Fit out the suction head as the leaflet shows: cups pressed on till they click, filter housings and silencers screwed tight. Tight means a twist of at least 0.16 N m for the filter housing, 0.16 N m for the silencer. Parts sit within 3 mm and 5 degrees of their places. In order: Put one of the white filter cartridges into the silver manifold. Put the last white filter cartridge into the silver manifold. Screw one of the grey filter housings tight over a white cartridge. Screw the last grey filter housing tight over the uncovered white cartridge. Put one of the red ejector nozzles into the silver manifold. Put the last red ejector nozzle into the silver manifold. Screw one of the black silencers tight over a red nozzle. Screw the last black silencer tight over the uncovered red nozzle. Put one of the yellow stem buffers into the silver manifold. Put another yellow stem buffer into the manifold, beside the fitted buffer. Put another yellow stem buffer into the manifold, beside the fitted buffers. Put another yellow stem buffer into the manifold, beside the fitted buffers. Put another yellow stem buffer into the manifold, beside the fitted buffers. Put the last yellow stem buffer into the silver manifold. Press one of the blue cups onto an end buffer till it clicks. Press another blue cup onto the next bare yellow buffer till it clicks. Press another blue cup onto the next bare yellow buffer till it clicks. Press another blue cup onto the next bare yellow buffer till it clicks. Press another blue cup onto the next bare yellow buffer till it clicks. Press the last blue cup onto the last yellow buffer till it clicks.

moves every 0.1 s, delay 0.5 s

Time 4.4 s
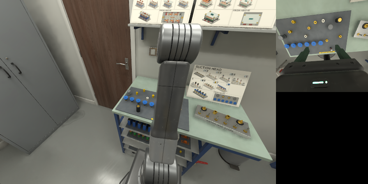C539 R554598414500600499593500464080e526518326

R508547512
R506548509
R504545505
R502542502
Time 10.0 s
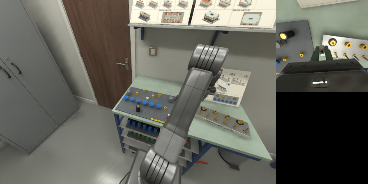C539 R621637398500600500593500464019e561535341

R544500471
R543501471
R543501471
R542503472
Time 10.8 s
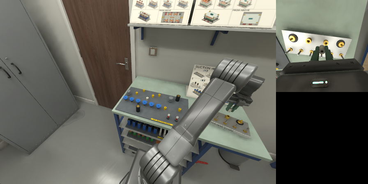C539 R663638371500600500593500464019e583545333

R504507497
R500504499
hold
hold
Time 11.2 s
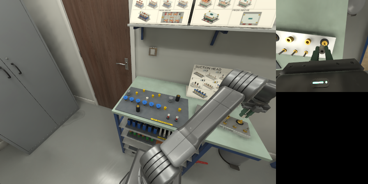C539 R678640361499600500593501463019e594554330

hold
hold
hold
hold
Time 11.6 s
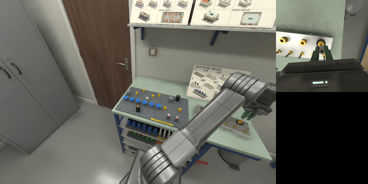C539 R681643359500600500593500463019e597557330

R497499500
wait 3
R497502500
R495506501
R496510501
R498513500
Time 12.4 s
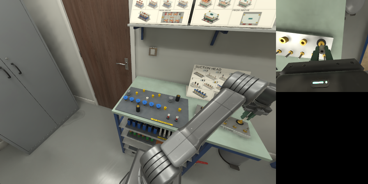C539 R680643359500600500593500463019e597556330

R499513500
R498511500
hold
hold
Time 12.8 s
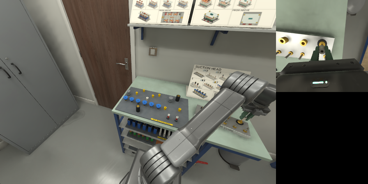C539 R679645360500600500593500463019e596556330

R498500499500500500515
hold
hold
hold
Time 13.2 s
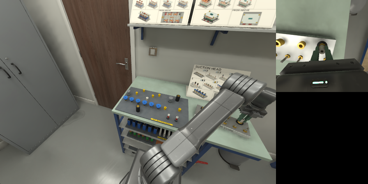C539 R679650360500600500593500463019e597558331

hold
hold
hold
hold
R499492500
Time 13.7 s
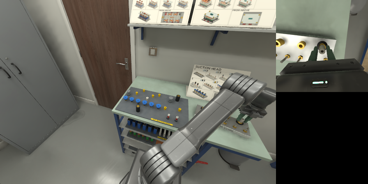C539 R679651360500600500593500463034e597558331

R499485500
R498476500
R495471501
R483474505
R470482511500500500507
R459488516
R453492518
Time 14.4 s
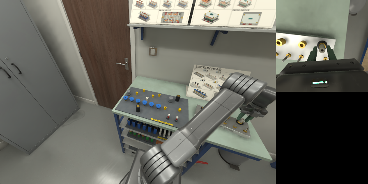C539 R679648360500600500593500463034e597557330

R450494519
R450496519
R450498519
R449498519
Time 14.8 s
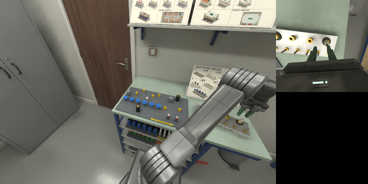C539 R672638362500600500593500463034e590549330

R449498520
R450499520
R450499519
R450499519
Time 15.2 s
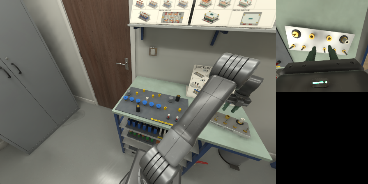C539 R655635370500600500593500463041e577538331

R450499519
R450499519
R450499519
R450499520
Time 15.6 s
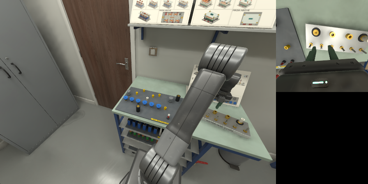C539 R630635380500600500593500463041e564531332

R450499519500501500500
R450499519
R451499519
R451500519
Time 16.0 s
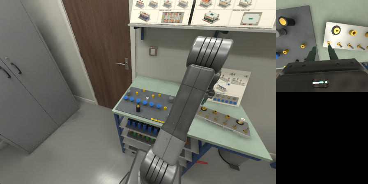C539 R609635388500600500593500463041e553527334

R451499519
R450499519
R450500519
R451500519
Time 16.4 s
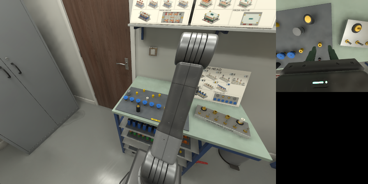C539 R587635397501600500593499462041e542524335

R451501519
R451503519
R451507519
R453510518
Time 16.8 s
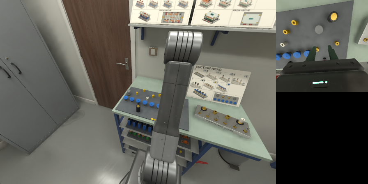C539 R566635406501600500593499462041e532524337

R456515517
R462519514501501501500
R474522509
R486521504
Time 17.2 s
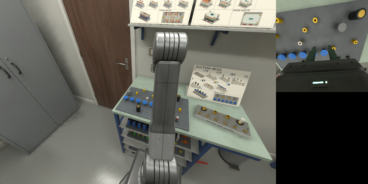C539 R544636414501600499593499462041e523525341

R494516501
R499511500
hold
hold
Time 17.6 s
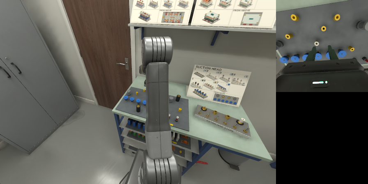C539 R525643422501600500592499462041e515530347

R500499498
hold
R500500499
R501503499
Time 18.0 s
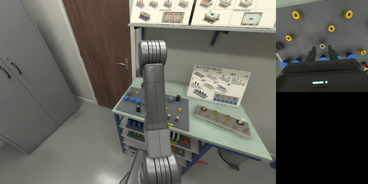C539 R521650424500600500592500461041e513533352

R501507499
R501513499
R501517499
R501514499
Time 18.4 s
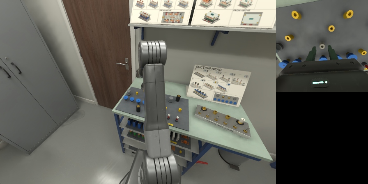C539 R521651423500600500592500461041e513533352

R500509499
hold
hold
R501499498500500500470
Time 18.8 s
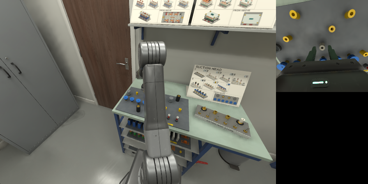C539 R521654424500600500592500461041e513535354

hold
hold
hold
hold
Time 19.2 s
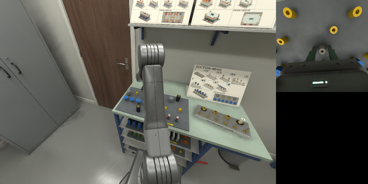C539 R521659424500600500592500461041e512537356

hold
hold
hold
hold
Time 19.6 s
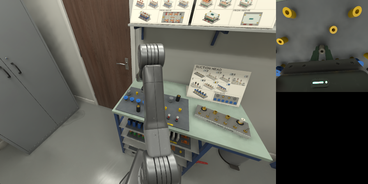C539 R521659423500600500592500461019e512537356

hold
R502499499
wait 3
R501493498
R503484498
R510472496
R519464493
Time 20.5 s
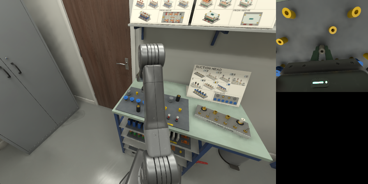C539 R522659423500600500592500461019e513537356

R531464489
R541470487
R548478486
R551485484
R551491483
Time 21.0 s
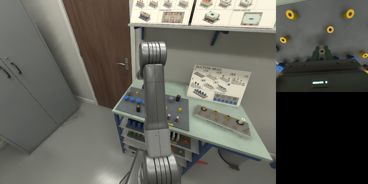C539 R524652423500600500592500461019e514534352

R551494483
R552497484
R552499484
R552499484
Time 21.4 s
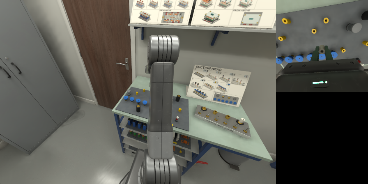C539 R540639418500600500592500461019e522527344

R552499483500501499500
R552499484
R552499484
R552500484
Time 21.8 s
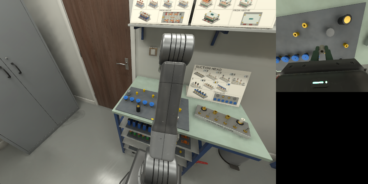C539 R563637411499600500592501461019e532526341

R551501484
R551501484
R551501483
R549503484500501500500
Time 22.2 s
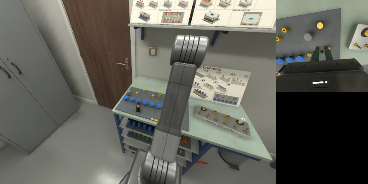C539 R585637405500600500592500461019e542527340

R546505485
R537507488
R526508491
R514508495
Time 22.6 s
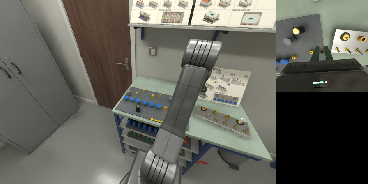C539 R605637399500600500592500461019e554531340

R505507498
hold
hold
hold
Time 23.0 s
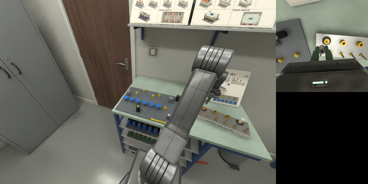C539 R628639392499600500592501460019e565537340

hold
hold
R498500500
R497500500
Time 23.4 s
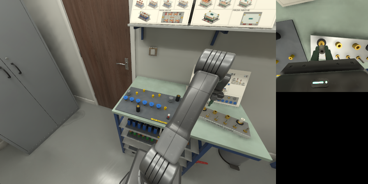C539 R632643391500600500592500460019e568539341

hold
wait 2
R499501500
R499505500
R499511500
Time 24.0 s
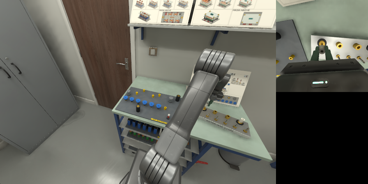C539 R632643391500600500592500460019e568539341

R499514500
R499513500
R498511499
R498506499
hold
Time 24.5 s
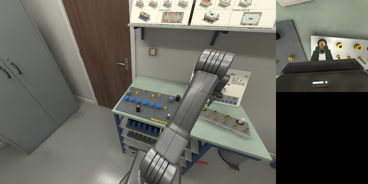C539 R632645391500600500592500460019e568539341

hold
R498500499500500500515
hold
hold
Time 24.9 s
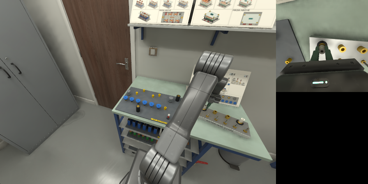C539 R632650391500600500592500460019e569541343

hold
hold
hold
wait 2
R499492500
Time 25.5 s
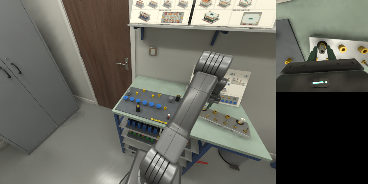C539 R631651391500600500592500460034e570542343

R499485500
R499477500
R496473500
R485475506
R473481512
R462488517
R455492520500501500522
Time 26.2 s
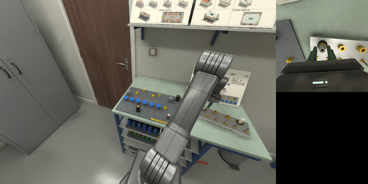C539 R631648391500600500592500460034e569540342

R453495521
R453497521500501500500
R453498521
R453500521
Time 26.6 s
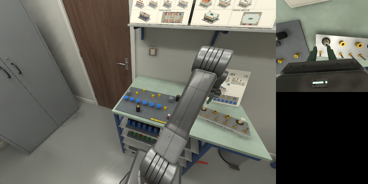C539 R625638394500600500592500460034e563536340

R453502521500501501500
R454504520
R457508519
R462511517
